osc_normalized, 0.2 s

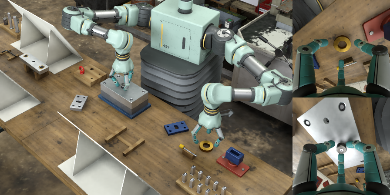R 356 -110 102, 0 -1 -100, -42 91 -1, 35, tips 0 -27 145, 20 12 145, -22 13 145. L 394 352 51, 0 0 -100, 15 99 0, 76, tips 0 46 146, 40 -23 147, -40 -23 147. Camera 1532 830 1243, -64 -44 -63, -57 82 1

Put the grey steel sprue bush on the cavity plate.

[0.002, 0.004, 0.012, 0.000, 0.000, 0.000, 0.47, 0.000, -0.038, 0.020, 0.065, 0.035, 0.022, -0.053, 0.030, 0.022, 0.000, 0.000, 0.000, 0.000, 0.000, 0.000, -0.07, 0.000, 0.000, 0.000, 0.000, 0.000, 0.000, 0.000, 0.000, 0.000]
